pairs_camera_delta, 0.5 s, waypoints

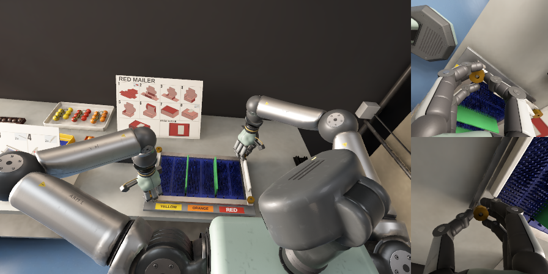R 181 82 1061, -10 77 63, -84 27 -47, 24, tips 0 -19 145, 23 11 146, 0 22 148, -23 11 146. L -212 212 861, -11 68 73, -57 -64 51, 22, tips 0 16 143, 23 -3 141, 0 -24 147, -23 -5 142. Base. Camera 806, 11 -72 -68

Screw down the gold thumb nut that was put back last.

R: position x=+0 y=+0 z=+0 grip=-15 thumb thumb_x=+0 thumb_y=+5 thumb_z=-1 index index_x=+0 index_y=+2 index_z=+0 middle middle_x=+0 middle_y=-9 middle_z=-2 ring ring_x=+0 ring_y=+1 ring_z=+0 | L: position x=+4 y=+1 z=-1 rotation rx=-6.6 ry=+43.1 rz=+47.2 grip=-15 thumb thumb_x=+0 thumb_y=-12 thumb_z=-5 index index_x=+0 index_y=-4 index_z=+2 middle middle_x=+0 middle_y=+18 middle_z=-5 ring ring_x=+0 ring_y=-5 ring_z=+2 | base forward=+0 left=+0 turn_left=+0.0
